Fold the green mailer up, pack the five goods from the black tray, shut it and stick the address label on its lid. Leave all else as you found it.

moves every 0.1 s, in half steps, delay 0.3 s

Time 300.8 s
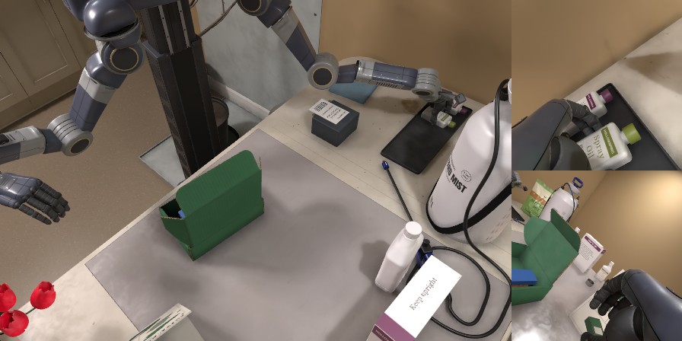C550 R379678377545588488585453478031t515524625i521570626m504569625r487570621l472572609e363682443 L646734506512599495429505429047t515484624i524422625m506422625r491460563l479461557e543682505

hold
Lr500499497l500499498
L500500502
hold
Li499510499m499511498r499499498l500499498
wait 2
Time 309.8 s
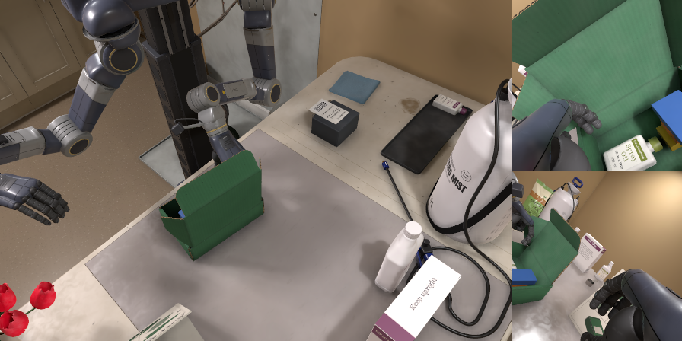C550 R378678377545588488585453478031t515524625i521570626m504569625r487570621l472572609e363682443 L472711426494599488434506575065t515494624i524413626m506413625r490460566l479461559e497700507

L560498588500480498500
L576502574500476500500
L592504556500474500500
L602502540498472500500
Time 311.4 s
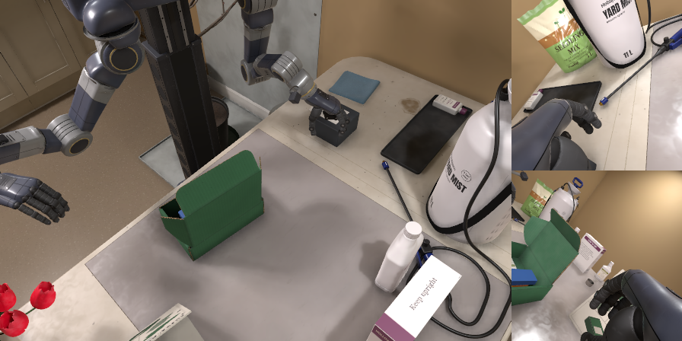C550 R378678377545588488585453478031t515524625i521570626m504569625r487570621l472572609e363682443 L547708467505598483401507508065t515494624i524413626m506413625r490460566l479461559e489702538

L594504550500474498500
L594504550500476500500
L592502550498476500500
L590500548498474498500
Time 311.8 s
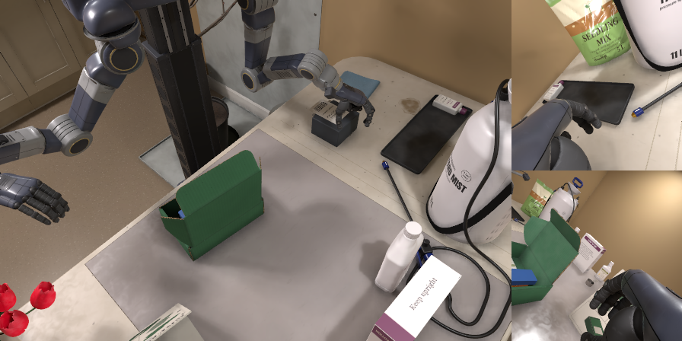C550 R378678377545588488585453478031t515524625i521570626m504569625r487570621l472572609e363682443 L568709476509598484401507488065t515494624i524413626m506413625r490460566l479461559e491703531

L590498548498474498500
L590500550498476498500
L590504552498476498500
L590508550500474500500
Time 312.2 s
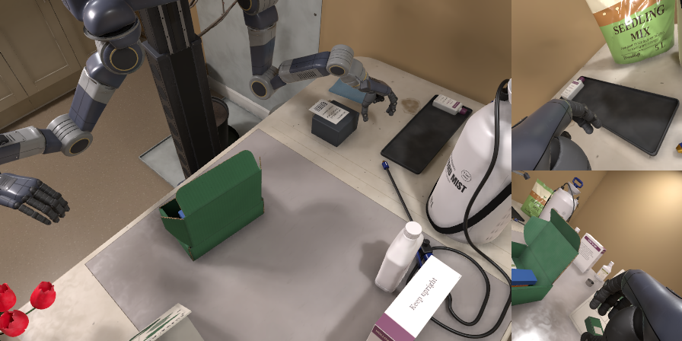C550 R379678377545588488585453478031t515524625i521570626m504569625r487570621l472572609e363682443 L589710486512598485405507470065t515494624i524413626m506413625r490460566l479461559e498703521

L590506550500474500500
L590504552498474498500
L590502550498476498500
L590502548500476498500
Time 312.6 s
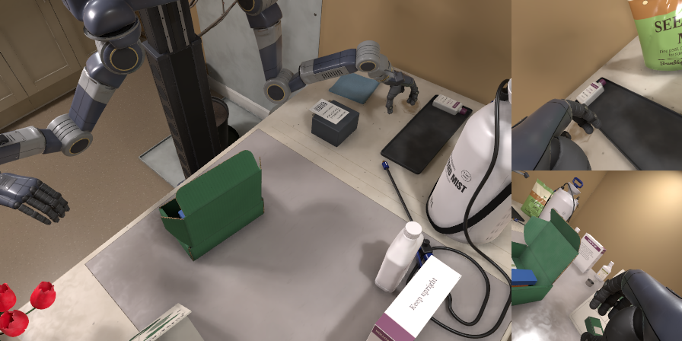C550 R378678377545588488585453478031t515524625i521570626m504569625r487570621l472572609e363682443 L609711497514598486412506452065t515494624i524413626m506413625r490460566l479461559e510700513

L592500548500474498500
L598498550500474498500
L596506546500478498500
L588522540500484498500
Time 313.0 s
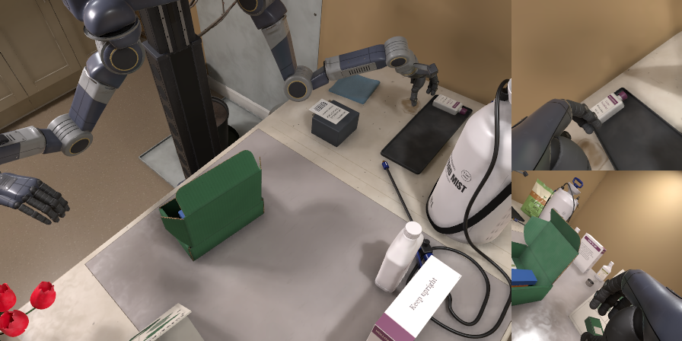C550 R379678377545588488585453478031t515524625i521570626m504569625r487570621l472572609e363682443 L629712508516598488423505437065t515494624i524413626m506413625r490460566l479461559e525694506

L574540534500490498500
L562552528
L542544518500498498500
L518522508
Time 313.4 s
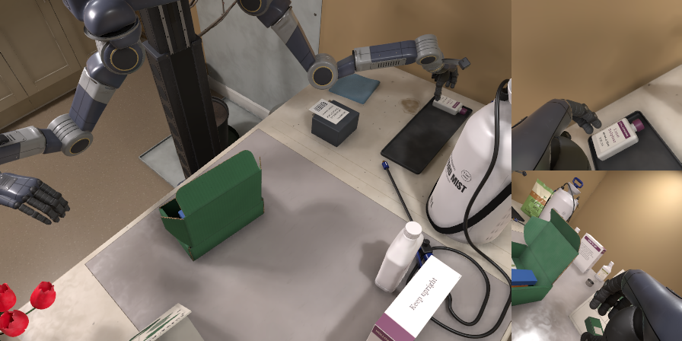C550 R379678377545588488585453478031t515524625i521570626m504569625r487570621l472572609e363682443 L649715517518598490433505426065t515494624i524413626m506413625r490460566l479461559e543682506

hold
hold
hold
hold
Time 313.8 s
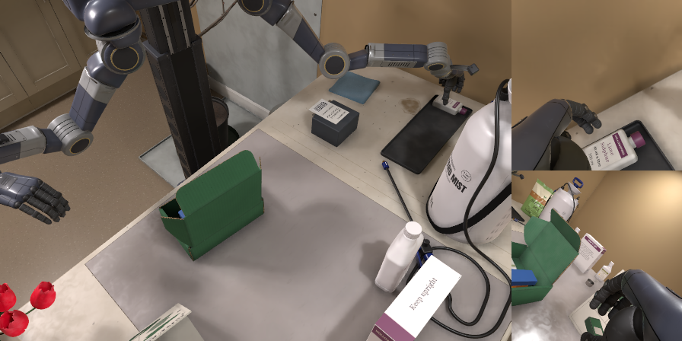C550 R379678378545588488585453478031t515524625i521570626m504569625r487570621l472572609e363682443 L657723520518598490434505425065t515494624i524413626m506413625r490460566l479461559e550676509

hold
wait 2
L508512508
L518524514
L514530510
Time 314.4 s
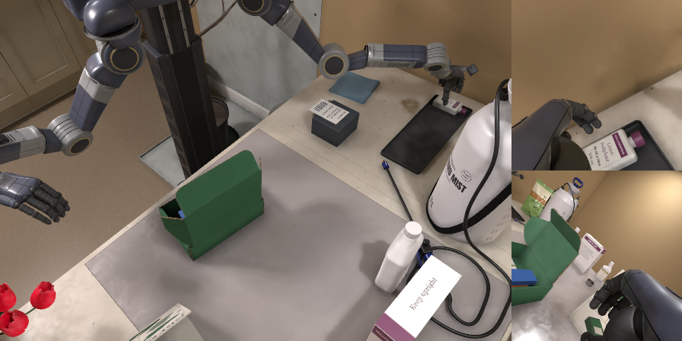C550 R379678377545588488585453478031t515524625i521570626m504569625r487570621l472572609e363682443 L657723520519598490434505425065t515494624i524413626m506413625r490460566l479461559e550676509

L506532504
L500534500
L498530500
L498518502
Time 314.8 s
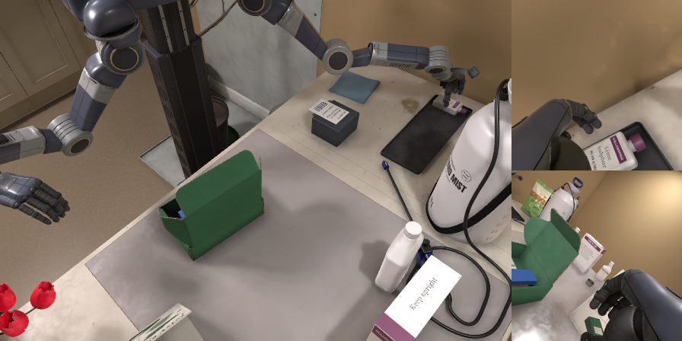C550 R379678377545588488585453478031t515524625i521570626m504569625r487570621l472572609e363682443 L659727522519598490434505425065t515494624i524413626m506413625r490460566l479461559e553673512

hold
hold
hold
hold
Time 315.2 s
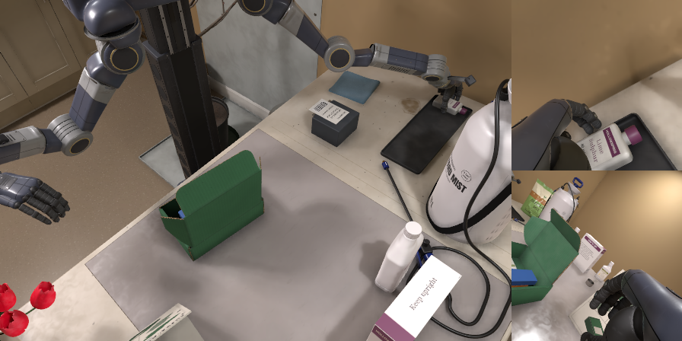C550 R379678377545588488585453478031t515524625i521570626m504569625r487570621l472572609e363682443 L660734522519598490434505425065t515494624i524413626m506413625r490460566l479461559e554672513

Lt500496500i500504500m500504500
Lt500495500m500505500
Lt500495500i500504500m500505500
Lt500495500i500505500m500505500
Lt500496500i500505500m500505500
Lt500496500i500505500m500505500
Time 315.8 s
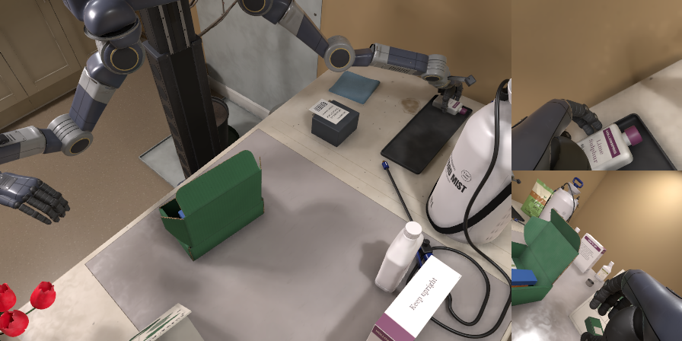C550 R379678377545588488585453478031t515524625i521570626m504569625r487570621l472572609e363682443 L660734522519598490434505425059t515490624i524416626m506416625r490460566l479461559e554672513

Lt500496500i500505500m499500500
Lt500501500i500502500
Lt500492499i500504499m500505499r500500499
Lt501483497i499508498m500510498r500500497l500500498
Lt502475495i499512498m500514497
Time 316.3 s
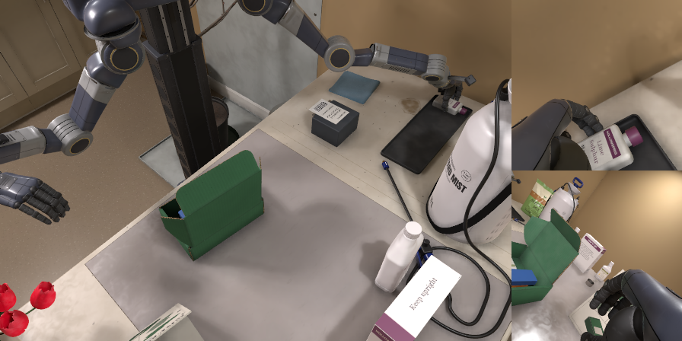C550 R379678377545588488585453478031t515524625i521570626m504569625r487570621l472572609e363682443 L660733522519598490434506425051t515486624i524422626m507418625r490460566l479461559e554672513

Li499513498m500511498r500500497l501500497
Lt502477495i499515498m499512498r500500497l501499497
Lr500500497
L498500500r500500497l500500498
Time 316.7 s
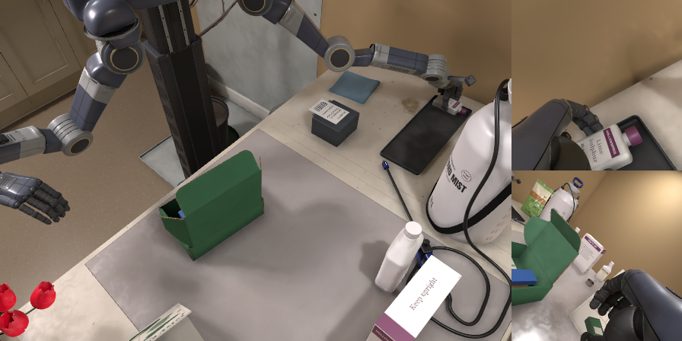C550 R379678377545588488585453478031t515524625i521570626m504569625r487570621l472572609e363682443 L660734522519598490434505425047t515483624i524422625m507421625r490460564l479461557e554672513

Lm500511498r500500497l500500498
L498496500
L498474502r500499497l500499498
L500446502
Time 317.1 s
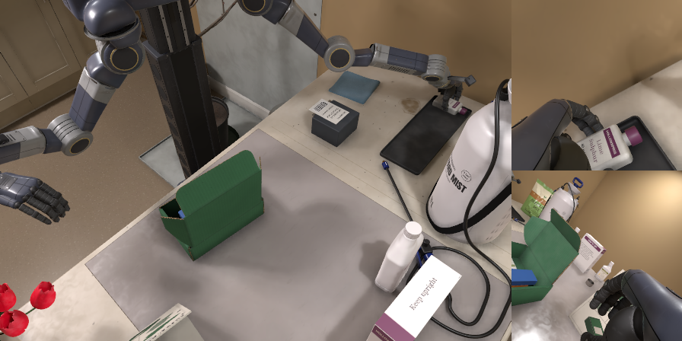C550 R379678377545588488585453478031t515524625i521570626m504569625r487570621l472572609e363682443 L660734522519598490434506425046t515483624i524422625m506421625r490460560l479460554e554672513

L500414500
L492398496500502500500t503476495r499499499l500499499
L468408484500508500500
L442432474500514500500
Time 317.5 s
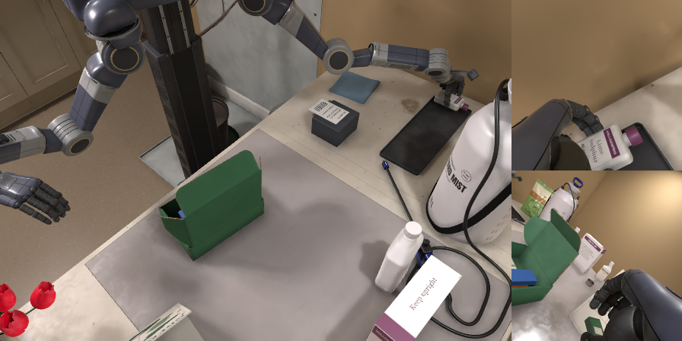C550 R379678377545588488585453478031t515524625i521570626m504569625r487570621l472572609e363682443 L660726522519598490434505425046t515484624i524422625m507422625r490459557l479460552e553673512

L420464464500518500500r500499499l500499499
L408488456500522500500
L402500452500524500500
L402502452500522502500
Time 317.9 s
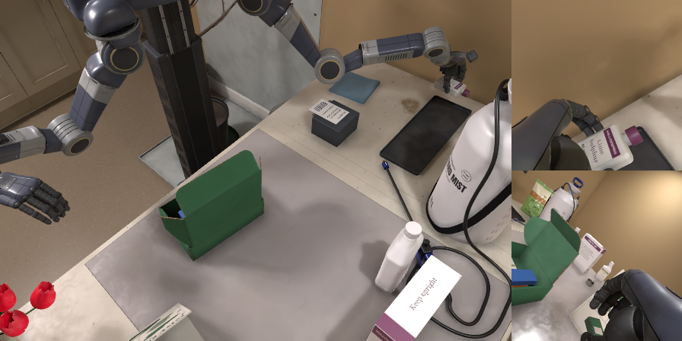C550 R379678377545588488585453478031t515524625i521570626m504569625r487570621l472572609e363682443 L651709517519598489429506430046t515484624i524422625m507422625r490458557l478459551e547678507

L404500454500522502500
L406498456500524500500
L406498458500524500500
L408498456500522502500
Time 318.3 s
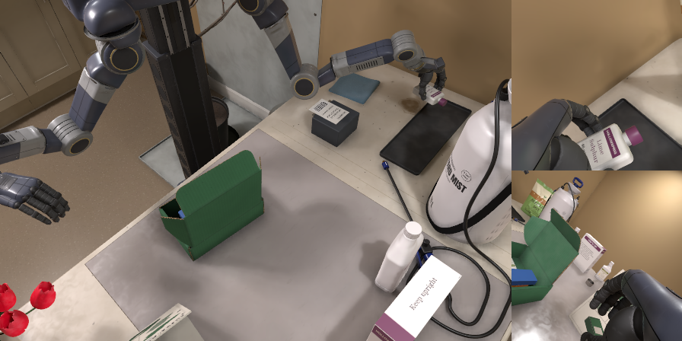C550 R379678377545588488585453478031t515524625i521570626m504569625r487570621l472572609e363682443 L629709506516598486418506443046t515484624i524422625m507422625r490458556l478458551e530691506

L412500454498522502500
L412504450498522502500
L410504450500524502500
L408504452500524502500
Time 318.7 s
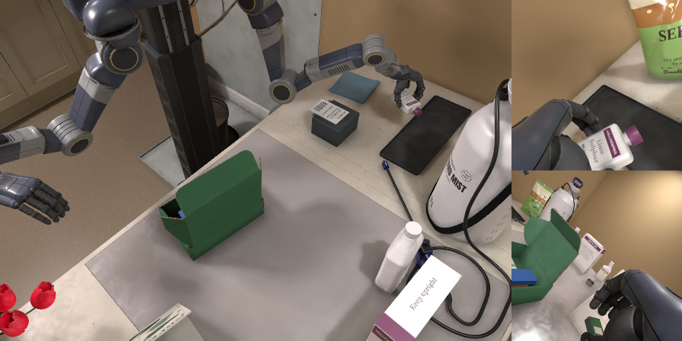C550 R379678377545588488585453478031t515524625i521570626m504569625r487570621l472572609e363682443 L609708496514598484409506458046t515484624i524422625m507422625r490458556l478458551e514699510

L406502452500522502500
L404502454500522502500
L406500456498522500500
L410498456498522500500
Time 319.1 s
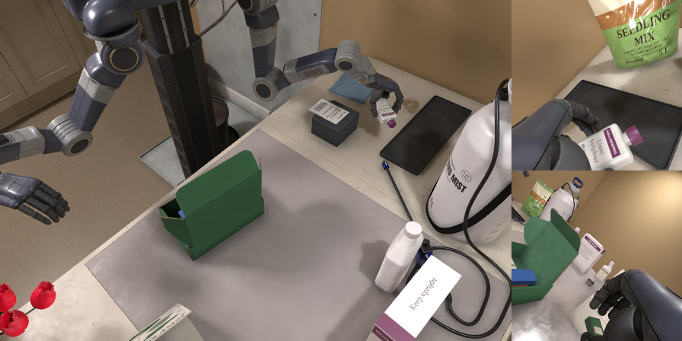C550 R379678377545588488585453478031t515524625i521570626m504569625r487570621l472572609e363682443 L589709485511598482403506475046t515484624i524422625m507422625r490458556l478458551e501703519

L408498456500524502500
L406500456500524502500
L404500456500524502500
L404498458500524502500
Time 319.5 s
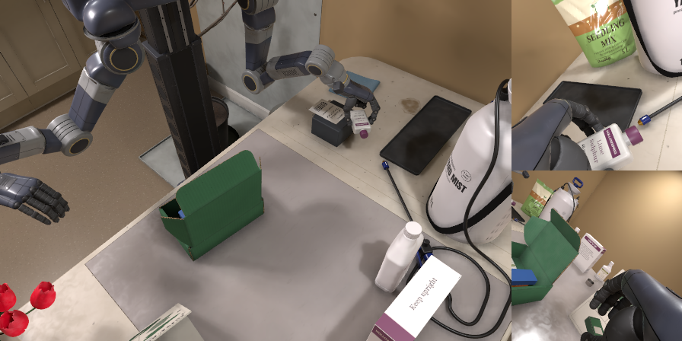C550 R378678377545588488585453478031t515524625i521570626m504569625r487570621l472572609e363682443 L568708475508598480401506491046t515484624i524422625m507422625r490458556l478458551e492703529

L402496464498524500500
L398498472498526500500
L398500478500528502500
L398502480500528502500
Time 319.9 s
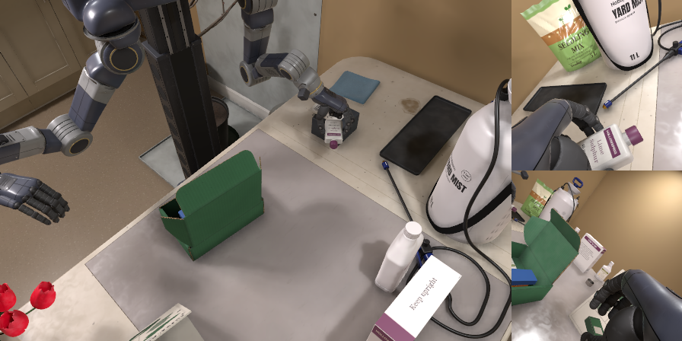C550 R378678377545588488585453478031t515524625i521570626m504569625r487570621l472572609e363682443 L547708465504598479401506510046t515484624i524422625m507422625r490458556l478458551e489702538

L398502484500528500500
L398500486500530500500
L396498488500530502500
L396500488500530502500
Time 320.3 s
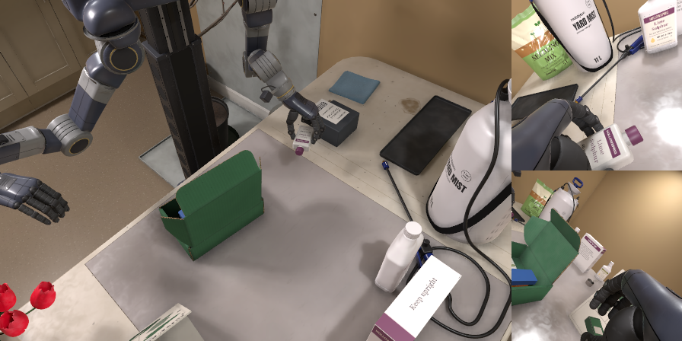C550 R378678377545588488585453478031t515524625i521570626m504569625r487570621l472572609e363682443 L523708460500598479405506530046t515484624i524422625m507422625r490458556l478458551e490701546

L398500482500530502500
L402498474500528502500
L410498456500526500500
L420498436500526500500
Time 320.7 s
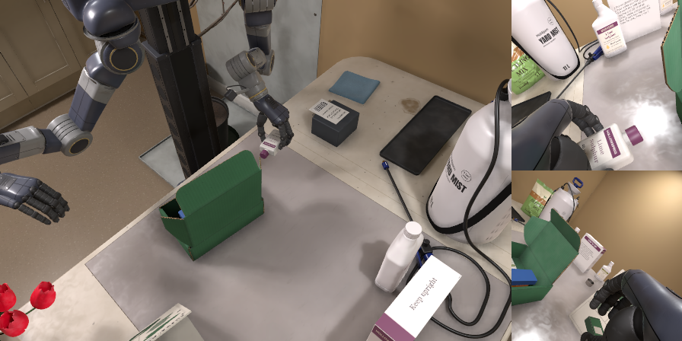C550 R378678377545588488585453478031t515524625i521570626m504569625r487570621l472572609e363682443 L500709457495598480414506551046t515484624i524422625m507422625r490458556l478458551e494700548

L432500420500522502500
L440500410500518502500
L448500406500518502500
L456502410500518502500
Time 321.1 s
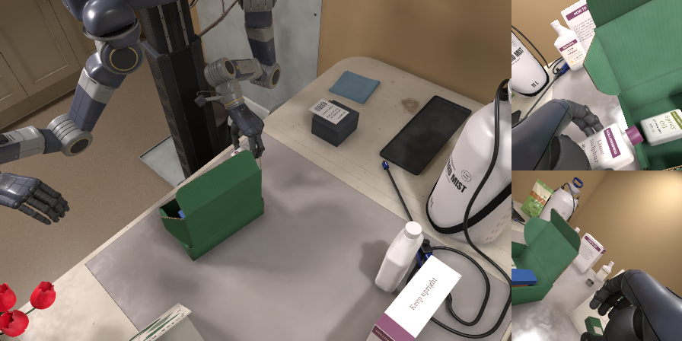C550 R378678377545588488585453478031t515524625i521570626m504569625r487570621l472572609e363682443 L481709445491598481426506567046t515484624i524422625m507422625r490458556l478458551e497703534

L468514424498514502500
L482526440498508500500
L494520468498504500500
L500506492
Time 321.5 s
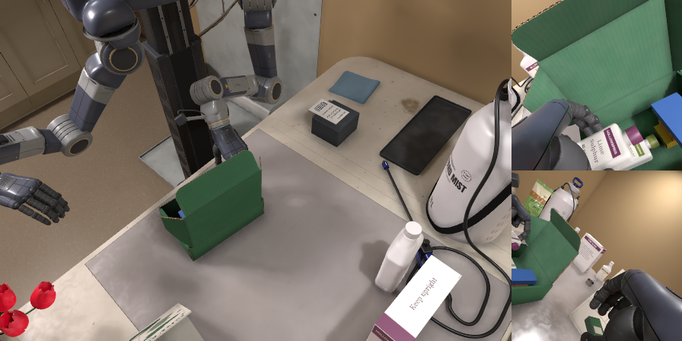C550 R378678377545588488585453478031t515524625i521570626m504569625r487570621l472572609e363682443 L469710425488598483435505576046t516484624i524422625m507422625r490458556l478458551e498701511

hold
hold
hold
hold
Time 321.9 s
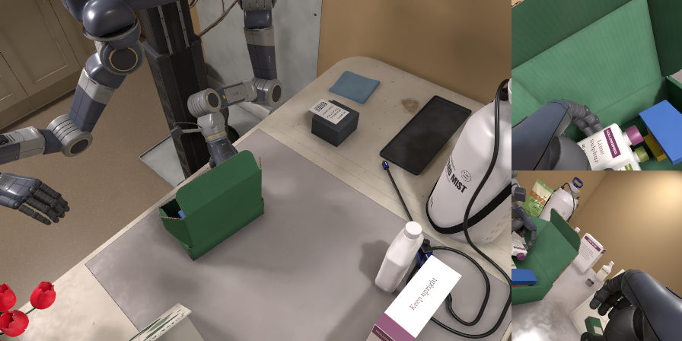C550 R378678377545588488585453478031t515524625i521570626m504569625r487570621l472572609e363682443 L468713419488598483437506578046t516484624i524422625m507422625r490458556l478458551e498700506

L502534502
L502568502
L502566504
L502544504
L502522502
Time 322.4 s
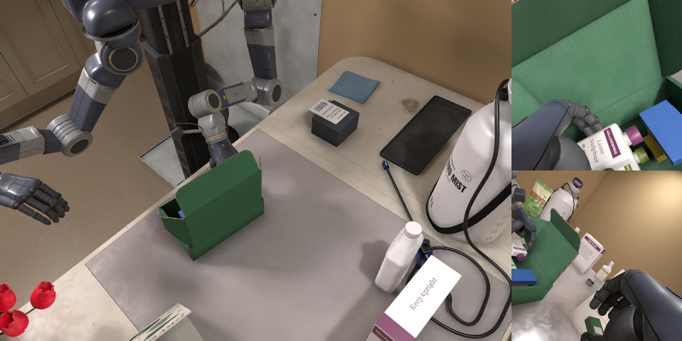C550 R378678377545588488585453478031t515524625i521570626m504569625r487570621l472572609e363682443 L468716418488598483437506577046t516484624i524422625m507422625r490458556l478458551e498701508

hold
L500498504
hold
hold
